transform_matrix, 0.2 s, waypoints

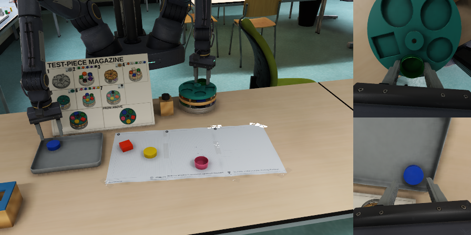R 472 -379 61, 0 0 -100, 16 -99 0, 58. L 264 279 102, 0 0 -100, -65 -76 0, 47. Base. Camera 1516 -111 722, -83 17 -53, 22 97 -3
right matrix: 0.988 0.156 0.003 0.472 0.156 -0.988 0.000 -0.379 0.003 0.000 -1.000 0.061; gripper: 0.058
left matrix: 0.762 -0.648 0.001 0.264 -0.648 -0.762 0.000 0.279 0.001 -0.001 -1.000 0.102; gripper: 0.047
base: 0.000 0.000 0.000

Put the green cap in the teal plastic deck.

right matrix: 0.988 0.154 0.004 0.471 0.154 -0.988 0.000 -0.378 0.004 0.001 -1.000 0.062
left matrix: 0.763 -0.647 0.006 0.265 -0.647 -0.763 0.002 0.279 0.003 -0.006 -1.000 0.103; gripper: 0.052
base: 0.000 0.000 0.001
